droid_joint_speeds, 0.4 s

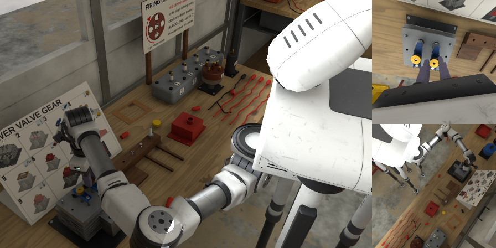R joints -70 101 80 110 76 96 -49, 687 106 169, 0 0 -100, 13 -99 0, 21. Torso joints 644. Base. Camera 256 667 957, 20 -74 -64, -95 -30 5

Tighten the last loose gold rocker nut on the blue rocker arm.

[0.01, -0.06, -0.05, 0.01, 0.05, 0.05, 2.14, 0.89, -0.002, 0.000, 0.000, 0.000]
